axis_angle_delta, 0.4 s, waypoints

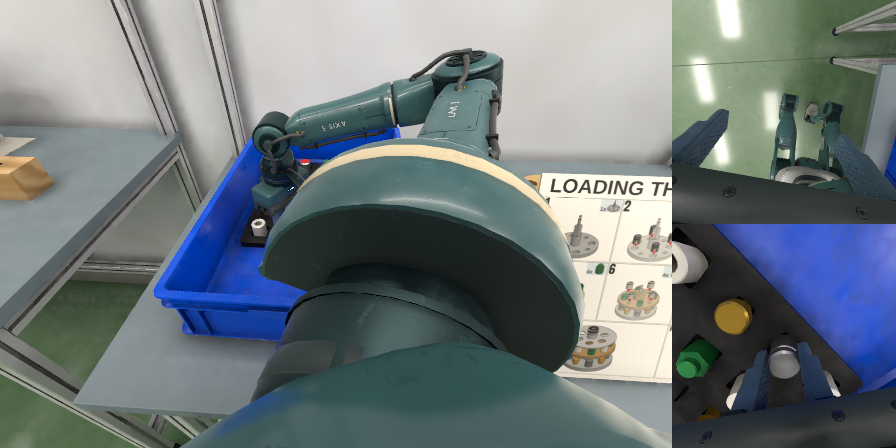R 302 -499 43, 1 0 -100, 30 95 0, 28. L 353 221 407, 0 0 -100, 0 -100 0, 110. Base. Head -72 42. Camera 55 -80 474, 23 -71 -67, -95 -31 0

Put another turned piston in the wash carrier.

right position: -0.7 -1.1 3.9; rotation: 0.00 -0.01 -1.00 6.5; gripper: 0.0
left position: 0.0 0.0 0.0
base: 0.0 0.0 0.0
head: 0.1 0.0
